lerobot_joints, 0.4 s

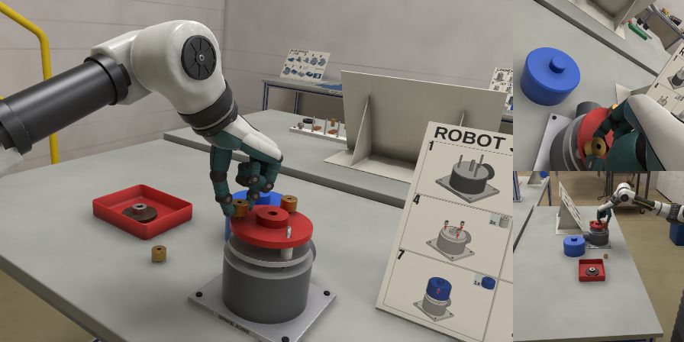R joints 24 62 89 52 -74 13, 496 -585 153, 0 0 -100, 96 -26 0, 10, tips 13 30 124, 15 64 125, 7 45 63, -10 43 56, -22 42 51. Torso joints 337. Base. Camera 80 -902 387, 77 54 -33, 60 -80 8
{"j1.pos": 23.6, "j2.pos": 61.5, "j3.pos": 88.6, "j4.pos": 52.3, "j5.pos": -74.3, "j6.pos": 13.5, "grip.pos": 10, "thumb_x.pos": 13.1, "thumb_y.pos": 29.9, "thumb_z.pos": 123.9, "index_x.pos": 15.3, "index_y.pos": 63.8, "index_z.pos": 125.1, "middle_x.pos": 6.5, "middle_y.pos": 45.1, "middle_z.pos": 62.6, "ring_x.pos": -10.5, "ring_y.pos": 43.0, "ring_z.pos": 55.9, "little_x.pos": -21.9, "little_y.pos": 41.8, "little_z.pos": 51.1, "t1.pos": 336.8, "forward.pos": 0.0, "left.pos": 0.0, "turn_left.pos": 0.0}

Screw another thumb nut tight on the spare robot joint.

{"j1.pos": 23.9, "j2.pos": 61.5, "j3.pos": 88.3, "j4.pos": 52.5, "j5.pos": -74.5, "j6.pos": 13.2, "grip.pos": 18, "thumb_x.pos": 13.0, "thumb_y.pos": 25.1, "thumb_z.pos": 123.9, "index_x.pos": 15.3, "index_y.pos": 67.4, "index_z.pos": 125.1, "middle_x.pos": 6.5, "middle_y.pos": 44.6, "middle_z.pos": 62.9, "ring_x.pos": -10.2, "ring_y.pos": 42.7, "ring_z.pos": 55.8, "little_x.pos": -21.3, "little_y.pos": 41.2, "little_z.pos": 51.3, "t1.pos": 336.8, "forward.pos": 0.0, "left.pos": 0.0, "turn_left.pos": 0.0}
